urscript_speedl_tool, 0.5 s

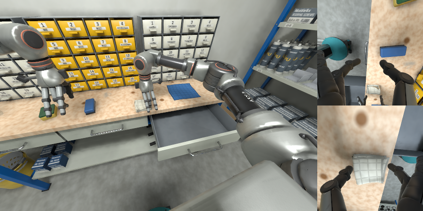R -73 406 511, -2 100 4, 39 4 -92, 86, tips 0 -52 145, 23 102 129, 0 51 147, -23 103 129. L -407 295 373, 0 100 0, -24 0 97, 46, tips 0 33 145, 23 -102 129, 0 -31 147, -23 -103 129. Base. Camera 1309, 0 66 75, 100 0 0

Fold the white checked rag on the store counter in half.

speedl(in_tool([0.006, 0.010, 0.017, 0.01, 0.00, -0.02]), a=5) # right
rq_move(80) # right
set_thumb([0.000, 0.000, 0.000]) # right
set_index([0.000, 0.000, 0.000]) # right
set_middle([0.000, 0.000, 0.000]) # right
set_ring([0.000, 0.000, 0.000]) # right
speedl(in_tool([0.000, 0.000, 0.000, 0.00, 0.00, 0.00]), a=5) # left
rq_move(163) # left
set_thumb([0.000, 0.000, 0.000]) # left
set_index([0.000, 0.000, 0.000]) # left
set_middle([0.000, 0.000, 0.000]) # left
set_ring([0.000, 0.000, 0.000]) # left
set_base([0.000, 0.000, 0.000])
